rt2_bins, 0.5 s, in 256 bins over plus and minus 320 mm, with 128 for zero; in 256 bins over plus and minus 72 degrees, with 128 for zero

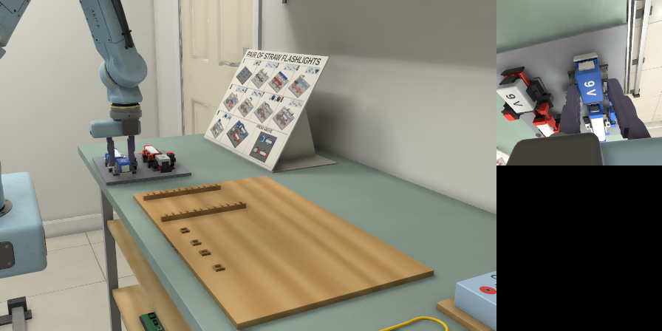R 389 224 47, 0 -1 -100, -100 2 0, 31. Base. Camera 154 -877 333, 42 87 -27, 90 -44 0

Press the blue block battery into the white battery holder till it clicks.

0 129 128 138 128 128 128 145 128 128 128
